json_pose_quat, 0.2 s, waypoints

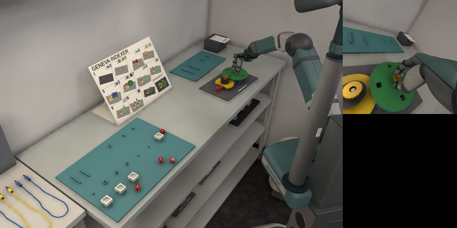R 790 44 67, 11 19 -98, 97 -22 7, 18, tips 10 30 123, 25 63 125, 6 63 125. Base. Camera -691 740 960, 78 -17 -60, -22 -98 -1
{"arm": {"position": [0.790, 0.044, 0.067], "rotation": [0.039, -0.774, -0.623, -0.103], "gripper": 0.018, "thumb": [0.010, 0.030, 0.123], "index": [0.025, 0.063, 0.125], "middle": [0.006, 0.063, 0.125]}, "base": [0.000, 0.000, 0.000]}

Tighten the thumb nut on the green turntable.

{"arm": {"position": [0.790, 0.043, 0.066], "rotation": [0.061, -0.799, -0.582, -0.140], "gripper": 0.003, "thumb": [0.027, 0.060, 0.111], "index": [0.021, 0.047, 0.119], "middle": [0.005, 0.046, 0.118]}}
